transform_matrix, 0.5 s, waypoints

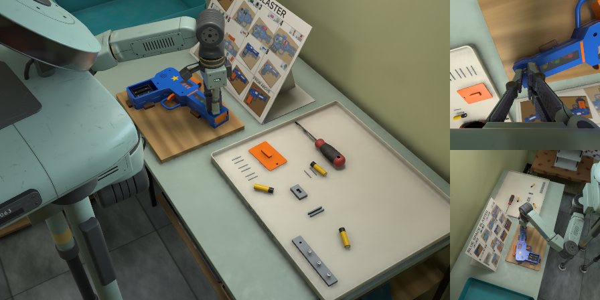R 601 152 77, 0 0 -100, 38 92 0, 8. Base. Camera -41 -734 1004, 43 56 -71, 78 -62 -3
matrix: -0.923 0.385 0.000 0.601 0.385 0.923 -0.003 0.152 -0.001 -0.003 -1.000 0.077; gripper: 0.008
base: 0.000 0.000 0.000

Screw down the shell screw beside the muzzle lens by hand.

matrix: -0.989 -0.147 0.000 0.602 -0.147 0.989 -0.002 0.155 0.001 -0.002 -1.000 0.077; gripper: 0.023
